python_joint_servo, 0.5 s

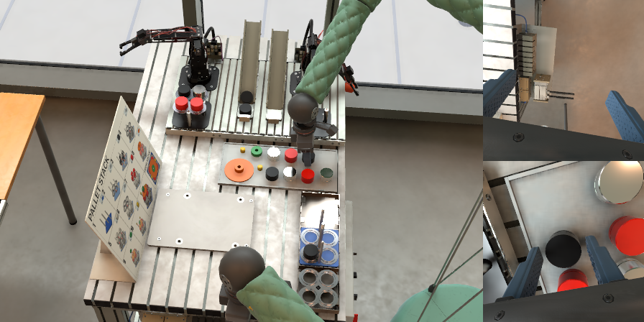R joints 89 46 -122 110 84 -63 59, 638 -225 -2, -14 -1 -99, -10 99 0, 54. L joints 66 71 -62 110 84 -97 36, 697 482 277, 0 0 -100, 0 100 0, 110. Torso joints 781. Base. Camera 566 1105 1601, 13 -61 -78, -98 -20 0
right.servo_j([1.548, 0.796, -2.134, 1.923, 1.465, -1.102, 1.028])
right.gripper.move(0.054)
left.servo_j([1.154, 1.242, -1.087, 1.914, 1.470, -1.692, 0.633])
left.gripper.move(0.110)
torso.move(0.781)
base.move(0.000, 0.000, 0.000)

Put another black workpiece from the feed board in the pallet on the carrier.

right.servo_j([1.546, 0.798, -2.134, 1.927, 1.456, -1.098, 1.034])
right.gripper.move(0.001)
